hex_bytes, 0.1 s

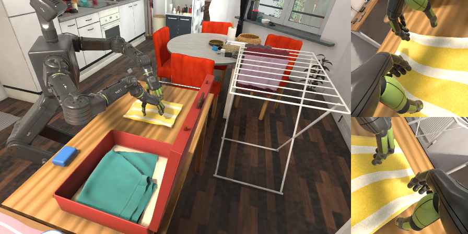R -107 659 942, 1 100 0, 95 -1 30, 68, tips 15 5 124, 21 88 125, 4 88 125, -12 89 122, -27 91 109. L -121 662 1089, 0 100 0, -61 0 80, 68, tips 15 -6 124, 21 -88 125, 4 -88 125, -12 -89 121, -28 -90 109. Base. Camera 724, 2 59 81, 100 -3 0

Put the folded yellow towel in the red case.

83B7C681C7FF8028C14A780080080080080080080080080080080080080080080075680781F8187F97414B2800800800800800800800800800800800800800800800800800800
